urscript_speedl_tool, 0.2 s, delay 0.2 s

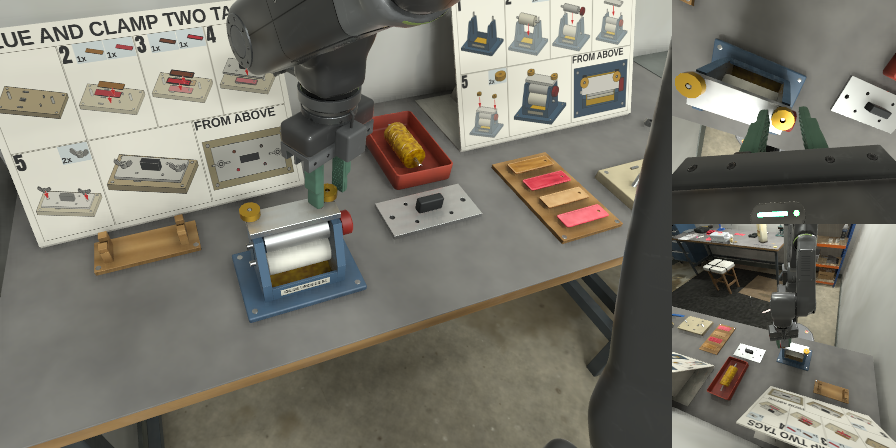R -1 404 447, 0 100 0, 68 0 73, 35. Base. Camera 535, 2 72 69, 100 -2 0

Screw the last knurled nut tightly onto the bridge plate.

speedl(in_tool([-0.003, 0.000, -0.003, 0.00, -0.01, -0.89]), a=5)
rq_move(174)
set_base([0.000, 0.000, 0.00])
